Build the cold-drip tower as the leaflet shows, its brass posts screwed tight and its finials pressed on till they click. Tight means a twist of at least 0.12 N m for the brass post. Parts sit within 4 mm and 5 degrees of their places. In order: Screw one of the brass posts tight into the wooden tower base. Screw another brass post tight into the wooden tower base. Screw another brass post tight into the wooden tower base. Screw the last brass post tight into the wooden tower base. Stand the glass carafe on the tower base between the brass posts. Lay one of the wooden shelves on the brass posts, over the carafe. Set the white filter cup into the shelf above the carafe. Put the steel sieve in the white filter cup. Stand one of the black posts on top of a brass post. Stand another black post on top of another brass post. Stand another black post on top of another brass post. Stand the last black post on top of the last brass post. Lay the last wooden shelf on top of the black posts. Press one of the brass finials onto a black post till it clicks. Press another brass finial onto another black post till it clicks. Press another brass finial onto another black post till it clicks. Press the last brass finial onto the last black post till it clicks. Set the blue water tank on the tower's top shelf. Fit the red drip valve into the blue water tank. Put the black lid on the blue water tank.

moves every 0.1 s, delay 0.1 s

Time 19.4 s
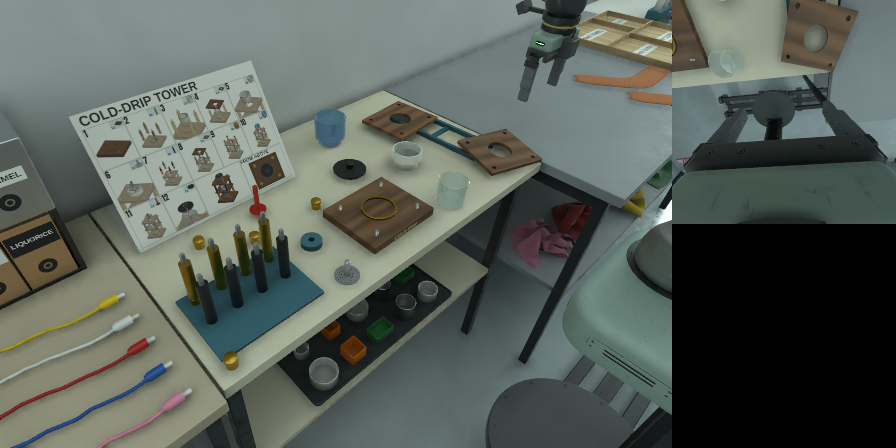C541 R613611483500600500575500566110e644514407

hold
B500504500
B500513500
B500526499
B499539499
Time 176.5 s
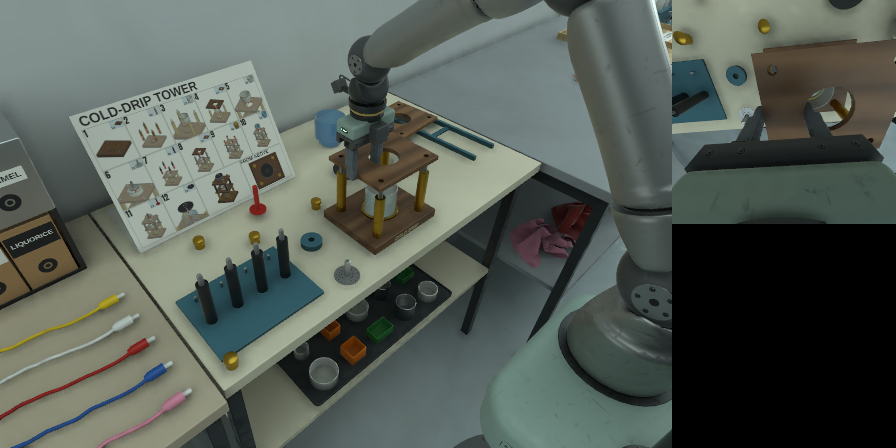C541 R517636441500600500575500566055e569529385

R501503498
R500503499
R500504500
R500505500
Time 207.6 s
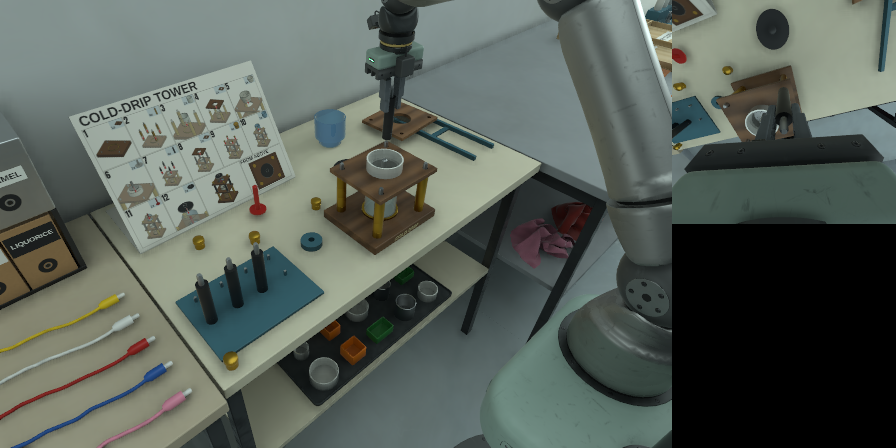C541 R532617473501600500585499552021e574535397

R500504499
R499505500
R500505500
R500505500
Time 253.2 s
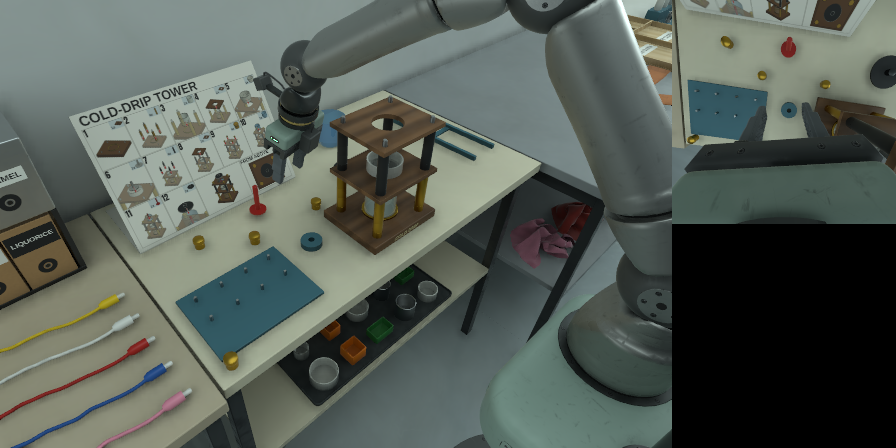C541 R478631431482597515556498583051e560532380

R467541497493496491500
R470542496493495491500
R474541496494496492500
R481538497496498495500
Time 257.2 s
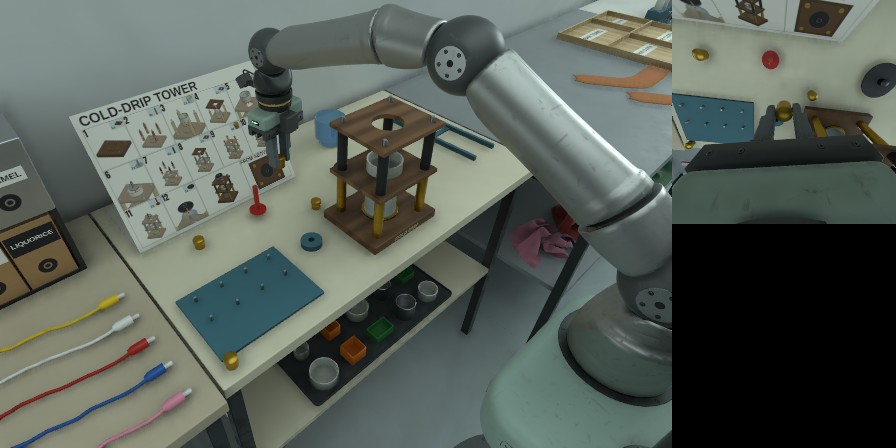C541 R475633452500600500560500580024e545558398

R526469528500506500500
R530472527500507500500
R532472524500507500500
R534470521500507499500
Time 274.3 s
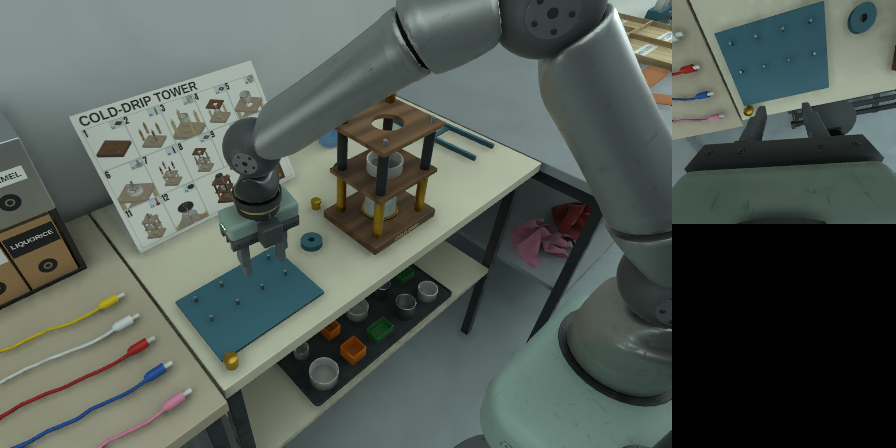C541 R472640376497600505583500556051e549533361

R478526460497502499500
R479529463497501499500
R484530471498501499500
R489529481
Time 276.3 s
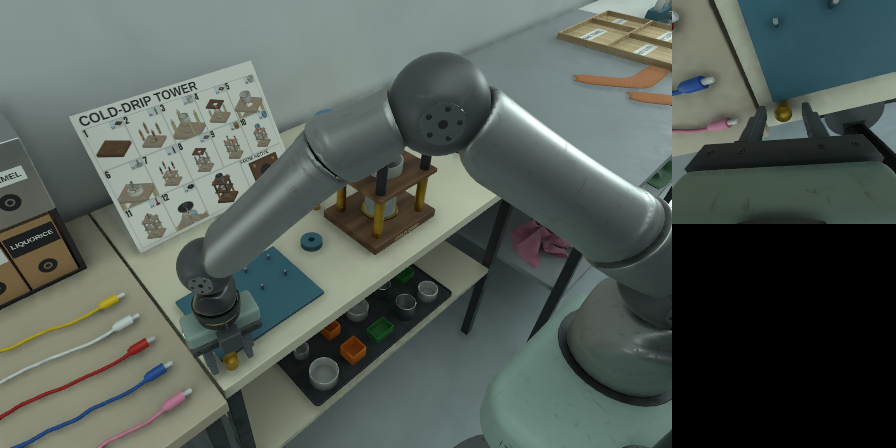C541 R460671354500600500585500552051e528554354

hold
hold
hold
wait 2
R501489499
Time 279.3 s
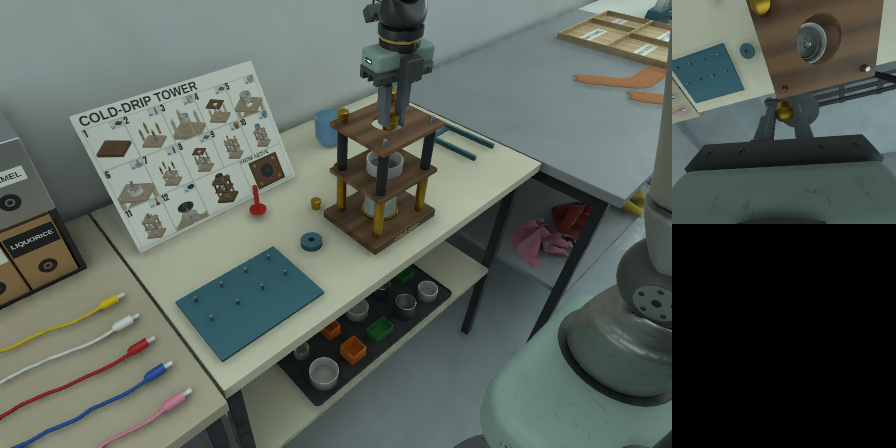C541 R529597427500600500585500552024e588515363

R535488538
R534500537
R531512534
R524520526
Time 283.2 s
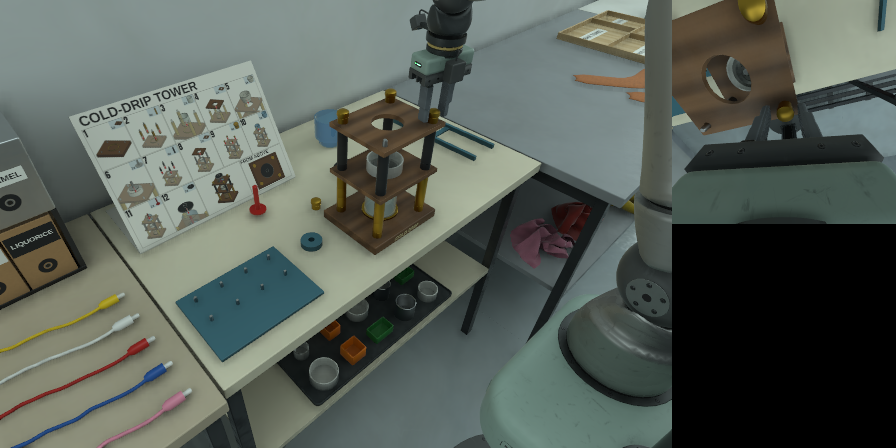C541 R551610451500600501585500552039e588519375

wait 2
R500487500
R499474500500501500500
R491472494502505500500
R482478488503509499500
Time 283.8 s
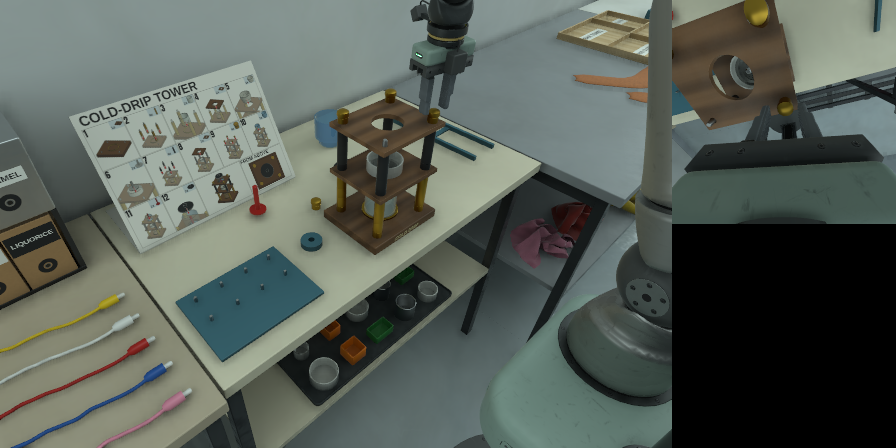C541 R550604451500600501586500552039e588518374

R475490484504513499500
R471503483505516499511
R469508485506517499500
R469508488506517499500
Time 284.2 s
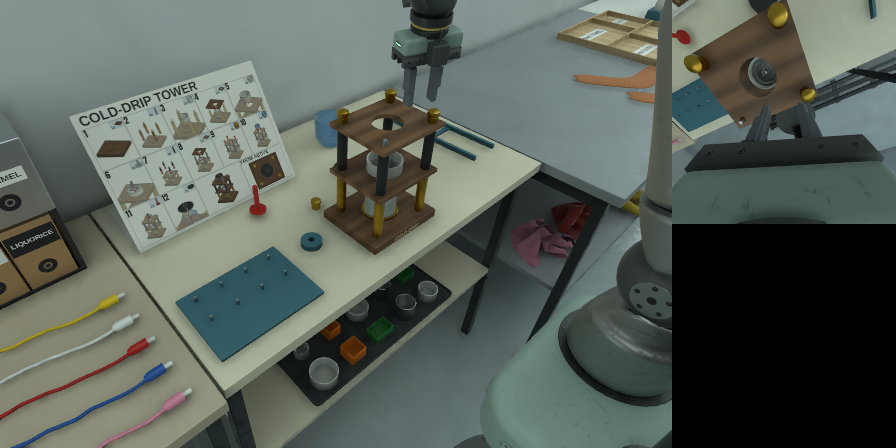C541 R540599445502600507594496535039e587516368

R471507491506517500500
R472507492506517500500
R472507492505517499500
R471508493505517499500
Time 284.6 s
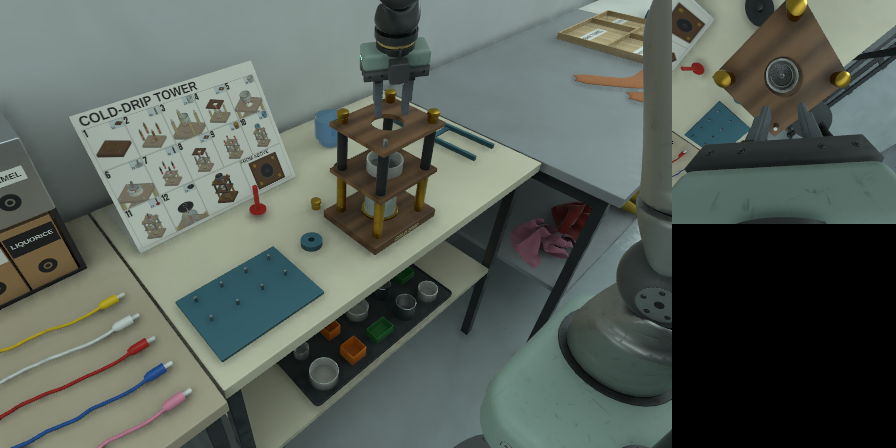C541 R527602440506599515599493508048e581518367

R472507493506517499500
R473505493506517499500
R472505494506517500500
R472507494506517499500
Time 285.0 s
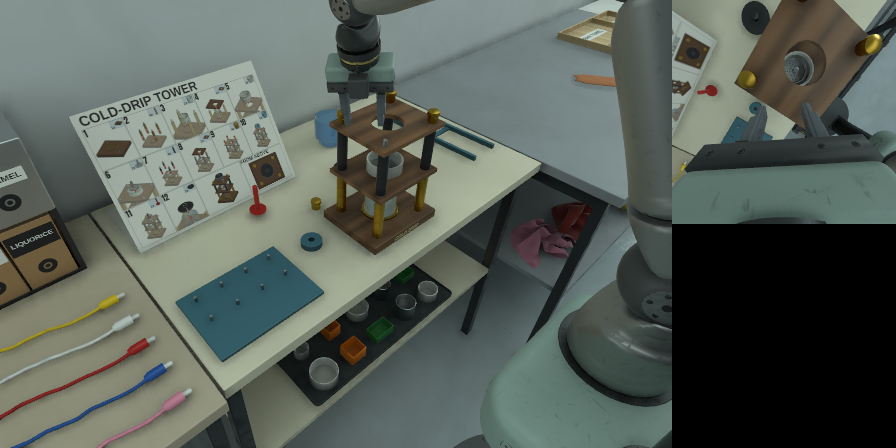C541 R514605437512597521598492481050e572521367

R473509495506517499500
R473511497506517499500
R474516499506517500500
R475523501506517499500
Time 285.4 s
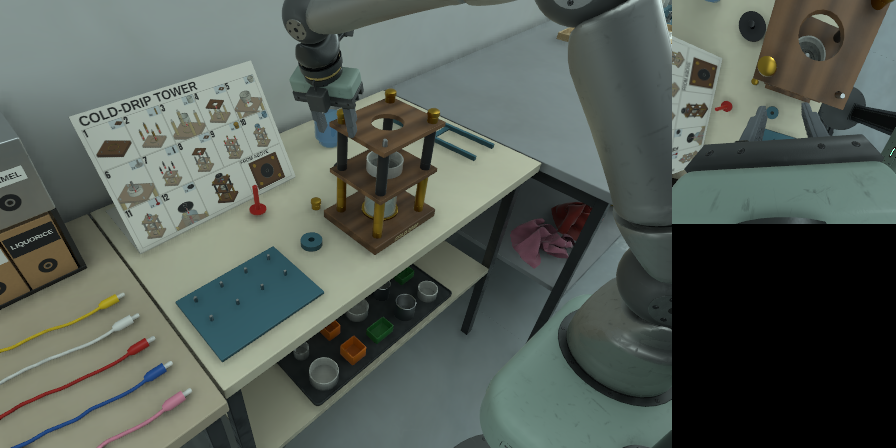C541 R502609435520595526589493456050e560527368

R477533507505516499500
R478540511505515500500
R484543518504511500500
R489544523503507500500
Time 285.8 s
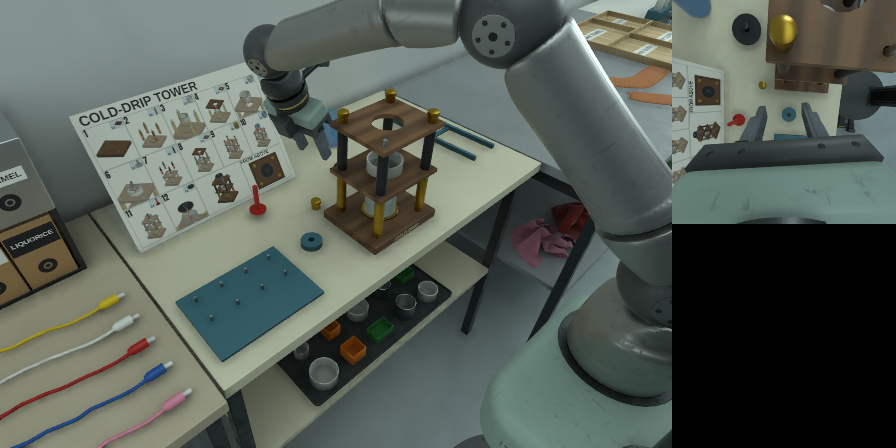C541 R492623437528592527575497434050e544540371

R493545526502505500500
R495546526502504500500
R497545525501504500500
R498543522501503500500
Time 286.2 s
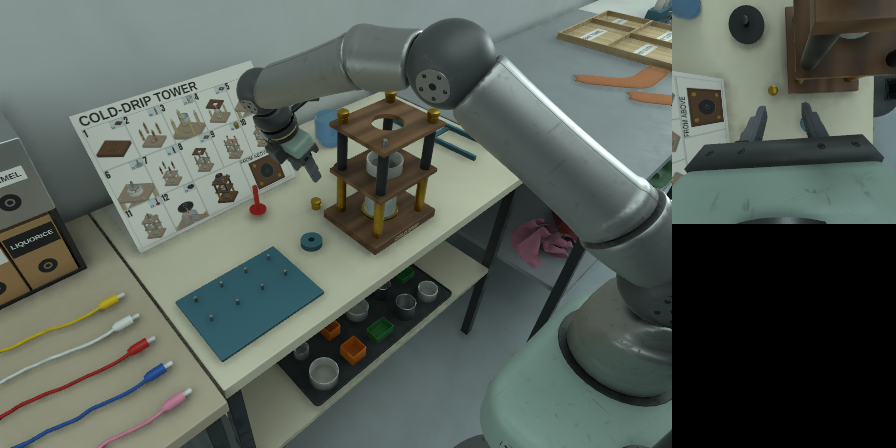C541 R488643448531591528569499427050e534555379

R502537517
R505530511501501501500
R504520507
R502512503
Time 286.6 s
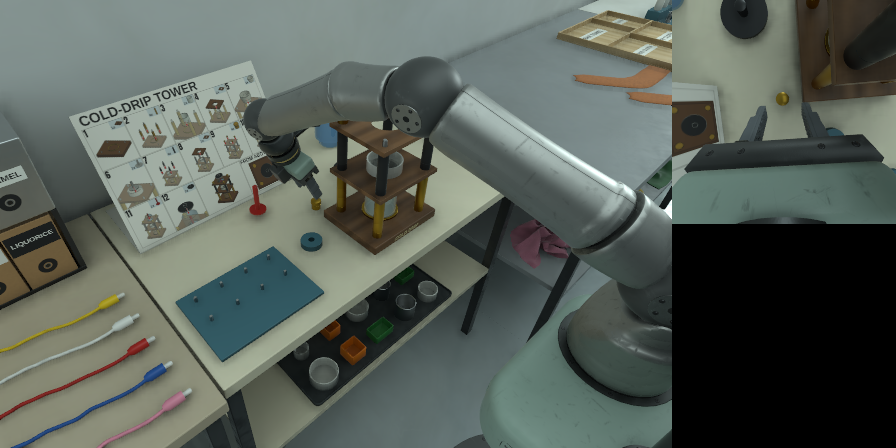C541 R488659456532591527566499425050e530567385

R501506501
R501503501
R500501501
hold
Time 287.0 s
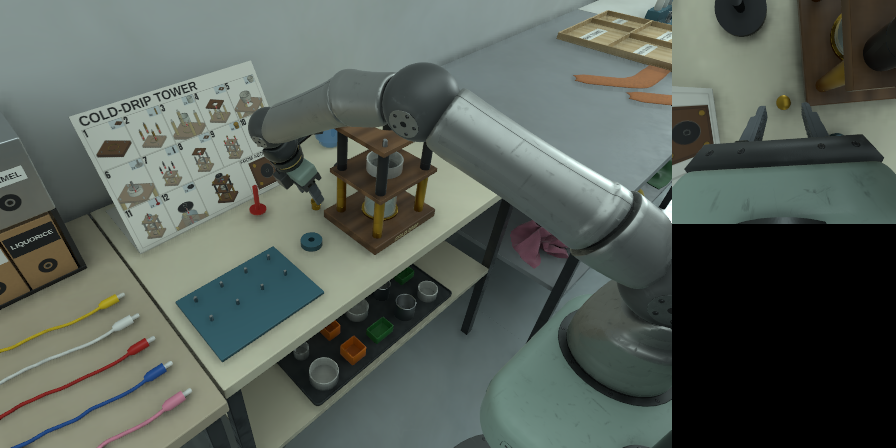C541 R489663457532591528566500425050e530569386

hold
R502507502
R504514504
R505516505
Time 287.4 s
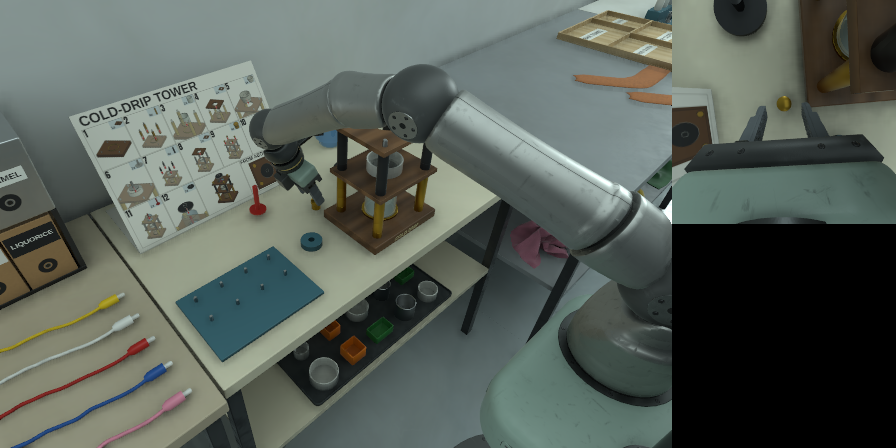C541 R490665457532591528566500425050e530570387

R504514504
R503510503
R502506502
R501502501
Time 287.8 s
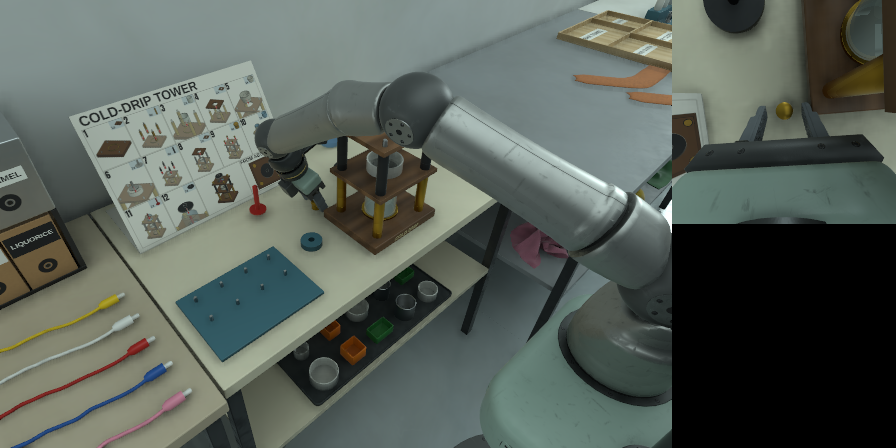C541 R491671459532591527566500425050e529573388

R501501500
R501501500500500499463
R500500500
hold
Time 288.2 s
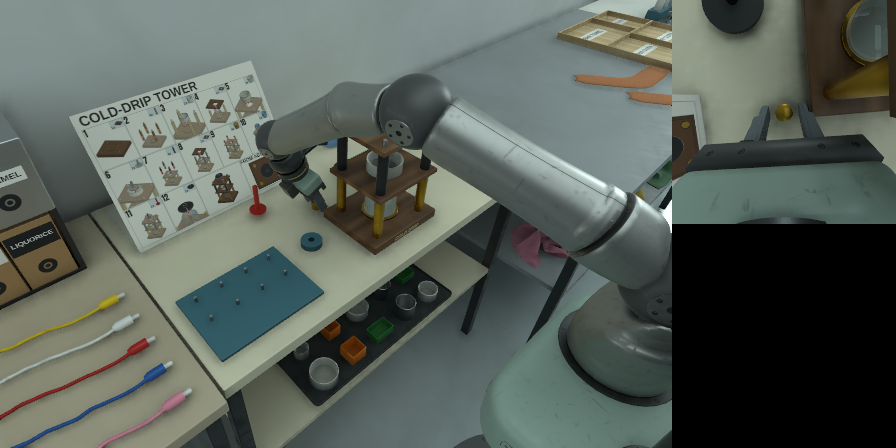C541 R492671459533590527566499425027e529574388

hold
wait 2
R501489499
R501477498500499500500
R497463494
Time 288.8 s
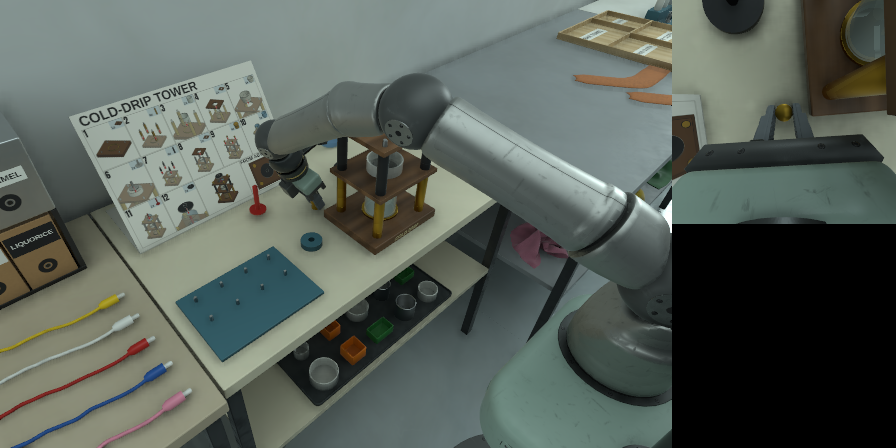C541 R491670459533590528566499425024e530573388

R493454489500498500500
R490450485500497500500
R490450483500496500500e510472487
R490451481500496500500
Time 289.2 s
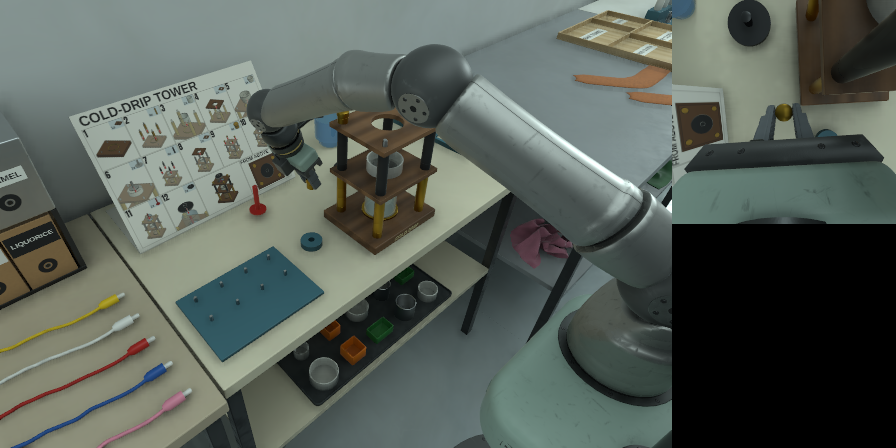C541 R489650454531591529568500427024e533561383

R490451480500495500500
R492450480500492499500
R495451482500490499500
R501455484500486500500
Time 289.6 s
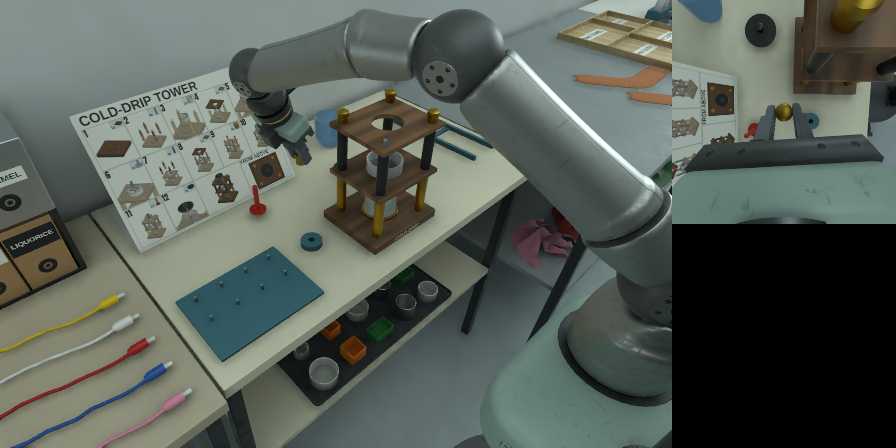C541 R485628446528590532575500434024e538549376

R507462486499483500500
R511470488499482500500
R512479490500481500500
R513485492500481500500
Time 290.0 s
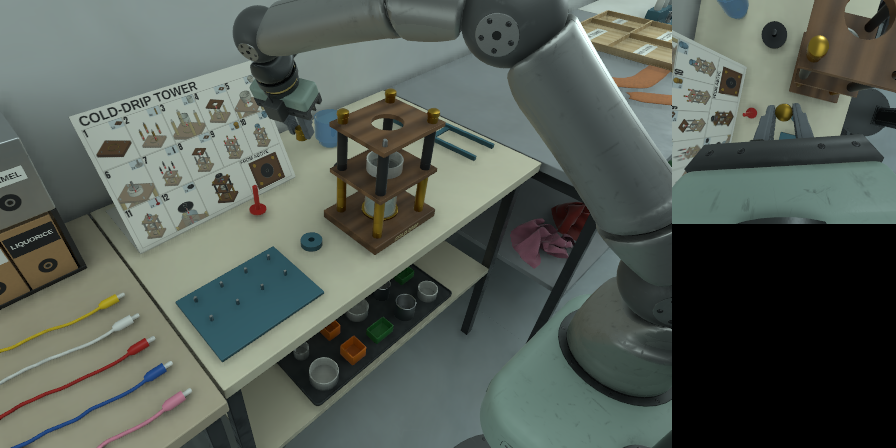C541 R487611440520591537589500454024e548536369

R515488493500482500500
R516491493500482500500
R518492493500481500500
R518493493499481499500
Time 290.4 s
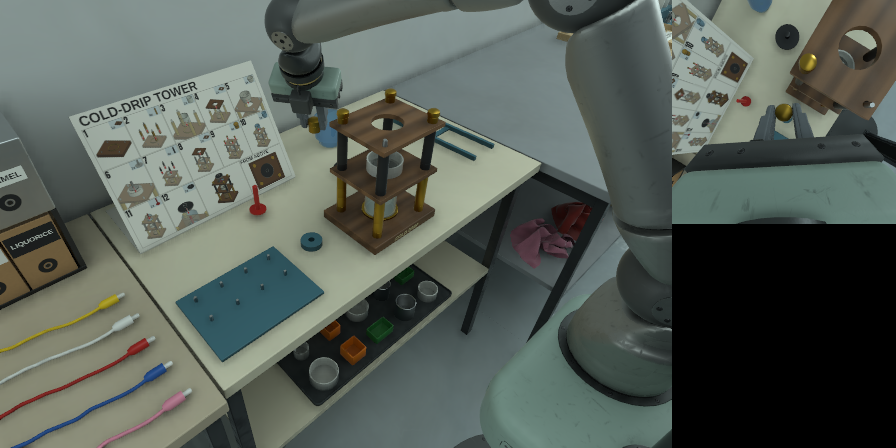C541 R494606436508591542598500481024e561525364

R518494494499482499500
R518494494500482500500
R519494494500481501500
R519494494500482500500
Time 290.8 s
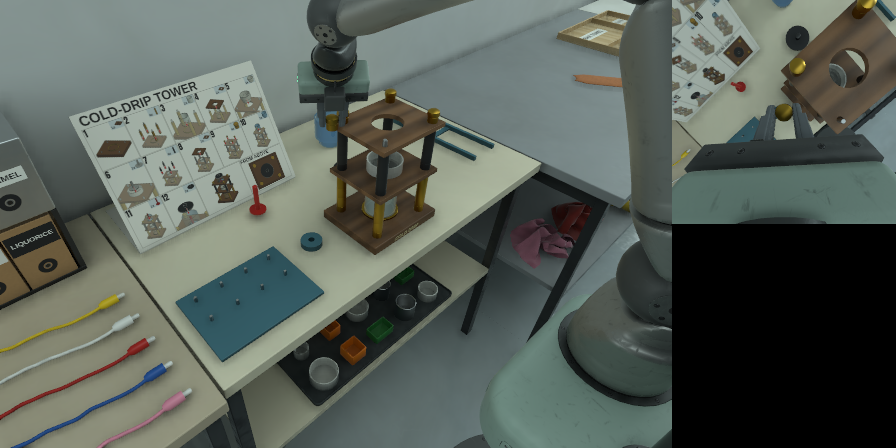C541 R502603434496591542599499511024e574518361

R519494493500482500500
R520492493500481500500
R522491494499481500500
R524493497499482500500
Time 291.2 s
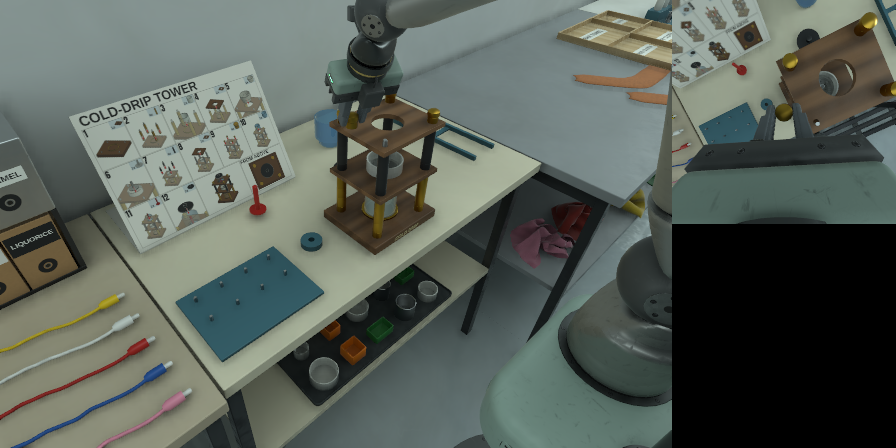C541 R511600431484590540592500539024e587514356

R526496500500482500500
R524504501500485500500
R518513500500489499500
R510515500500493499500
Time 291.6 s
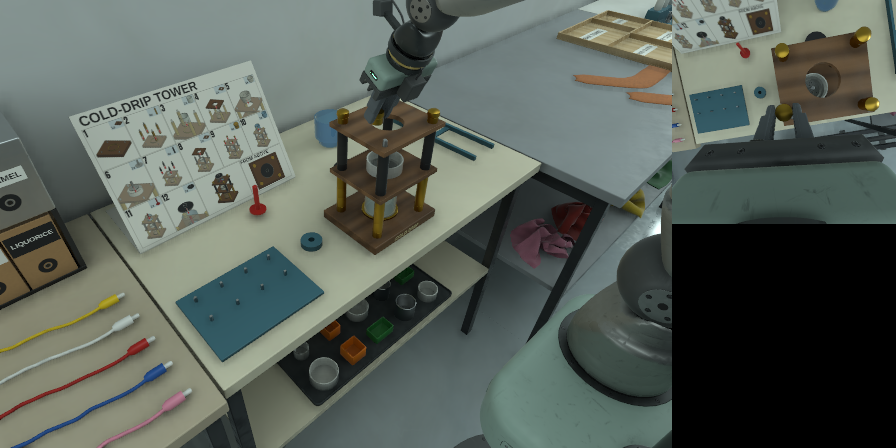C541 R522599430474591533579500561024e597512352

R504511499
R502506499
R500502499
hold
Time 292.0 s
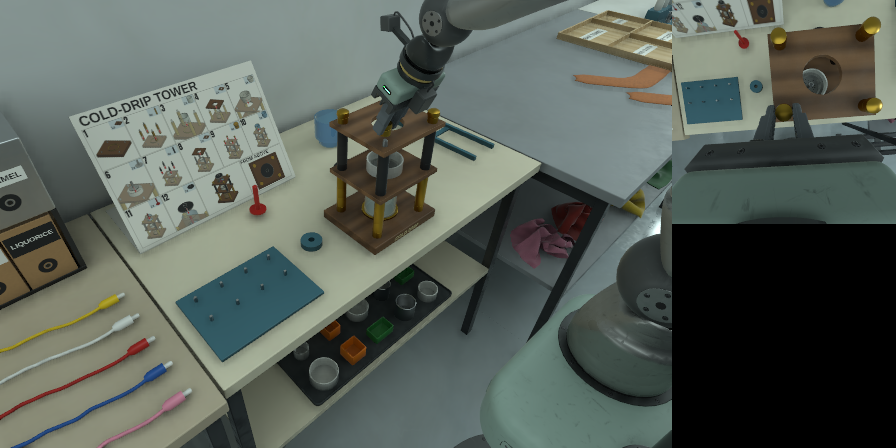C541 R524604430473591532575499566024e597512352

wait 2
R501501500
R501503500
R501504499
R501504499
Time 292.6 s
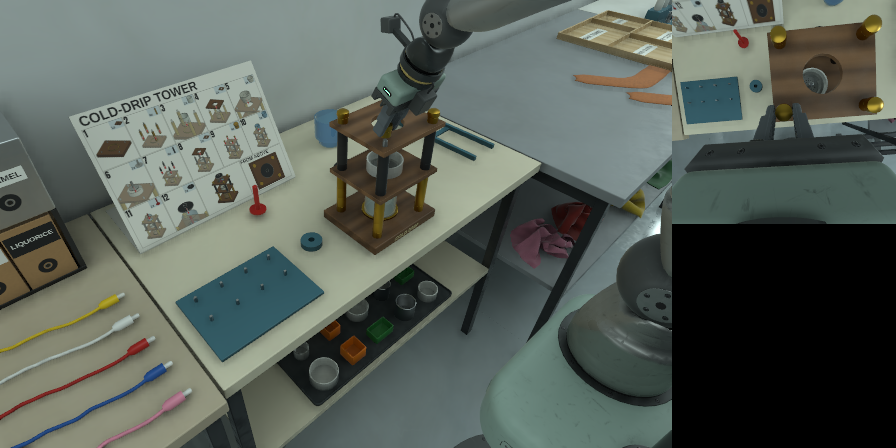C541 R525604430473591532575499566024e597512352

R500503499
R500503499
hold
R500502500500500501500
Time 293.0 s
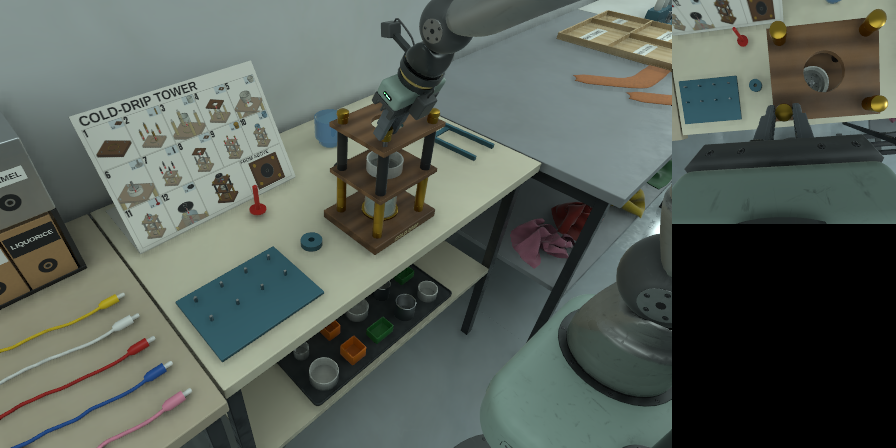C541 R525606429473591532575499566024e597512353

R500502500
R500502500
R500502500
R500504500
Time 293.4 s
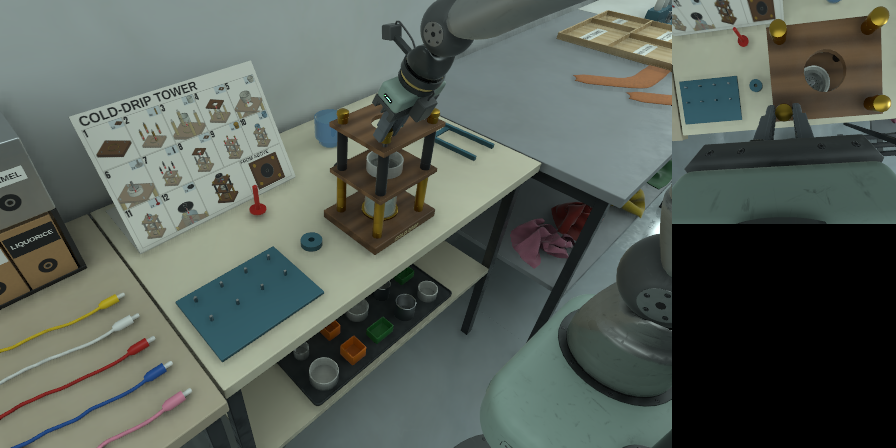C541 R525607429472591532575500566024e597512353

R500505500
R501504500
R501504500
R501504500
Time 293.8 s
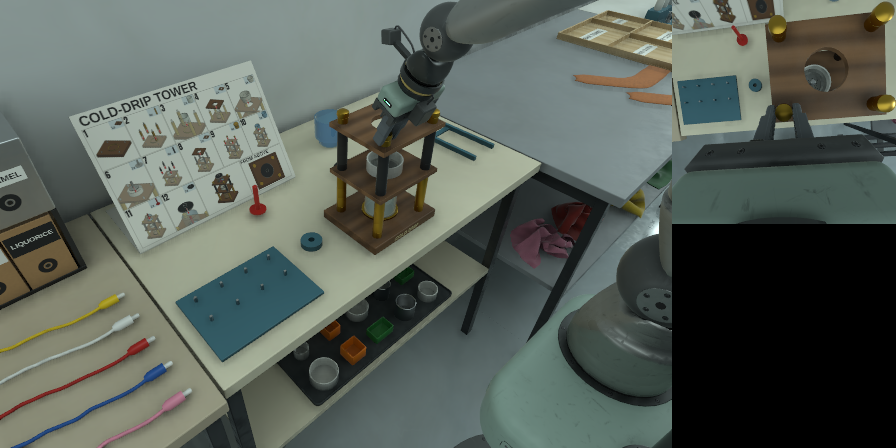C541 R525609430472591532575500566024e596512353

R501503500
R500500500
hold
hold
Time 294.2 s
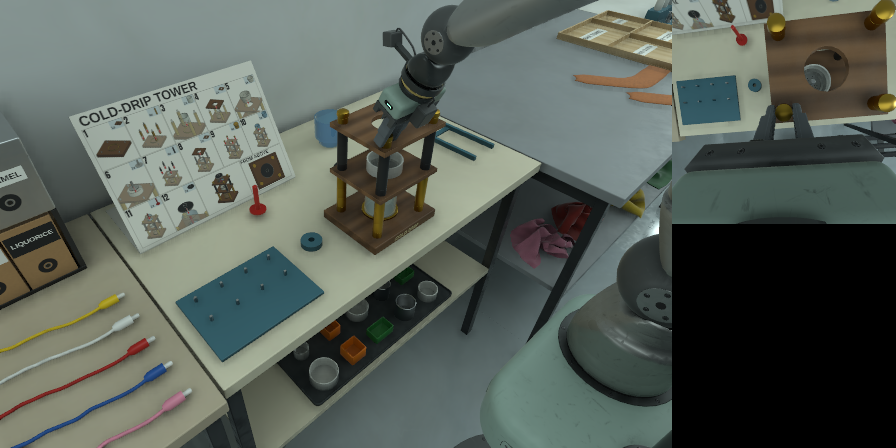C541 R525609430472590532575500566024e596512353

hold
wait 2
R500500500500500500515
hold
hold
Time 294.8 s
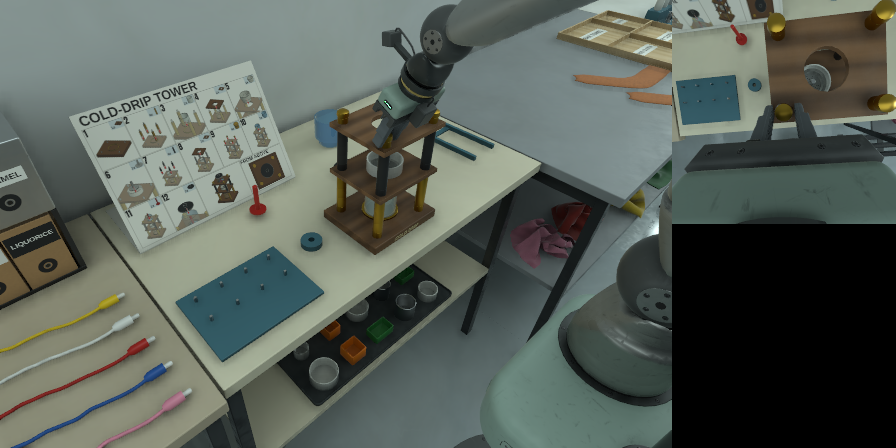C541 R525609430472591532575500566039e596512354

hold
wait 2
R503490496
R506480492
R507476491
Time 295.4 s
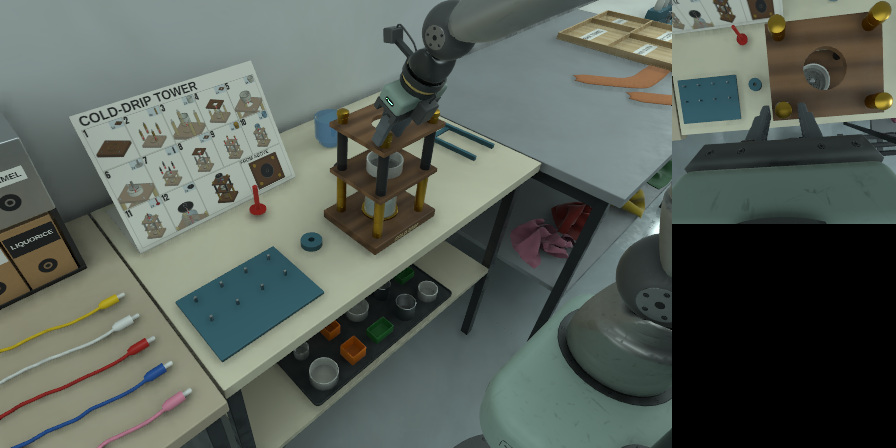C541 R526606428472591532575500566039e597512352

R506477493
R505482495
R504489496
hold
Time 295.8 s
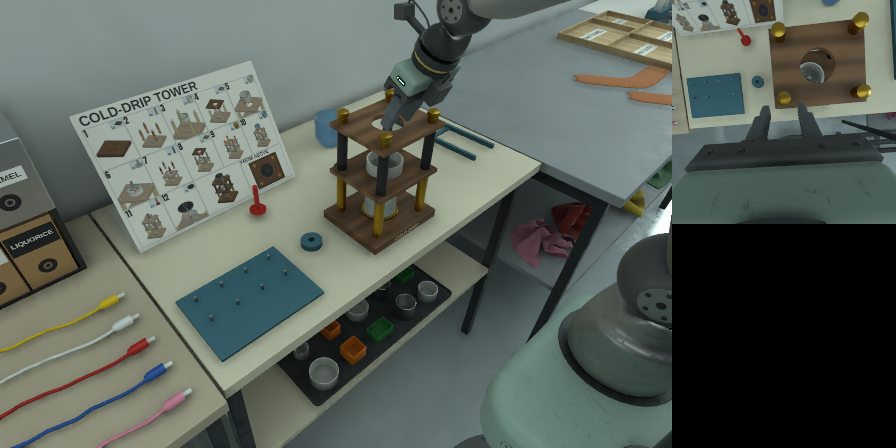C541 R529597426472590532575500566039e603511347

R500499500
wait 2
B500499500
B500491500
B501476500
